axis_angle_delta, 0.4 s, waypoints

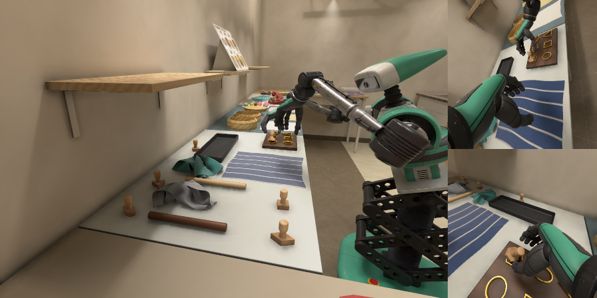R 630 20 80, -15 48 -86, 92 38 5, 51, tips 15 14 124, 21 80 125, 4 81 125, -12 81 122, -27 83 109. L 488 257 161, 0 0 -100, -74 67 0, 57, tips 15 -10 124, 21 -83 125, 4 -83 125, -13 -83 122, -28 -85 110. Base. Camera 279 1215 406, 44 -83 -33, -88 -47 0

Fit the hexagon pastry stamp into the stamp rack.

right position: -0.1 0.4 -0.6; rotation: 0.64 0.40 -0.66 0.5; gripper: 5.2; thumb: 0.0 0.0 0.0; index: 0.0 0.0 0.0; middle: 0.0 0.0 0.0; ring: 0.0 0.0 0.0; little: 0.0 0.1 0.0
left position: 0.0 0.0 0.0; thumb: 0.0 0.0 0.0; index: 0.1 0.1 0.1; ring: 0.0 0.0 -0.1; little: 0.0 0.0 0.0
base: 0.0 0.0 0.0
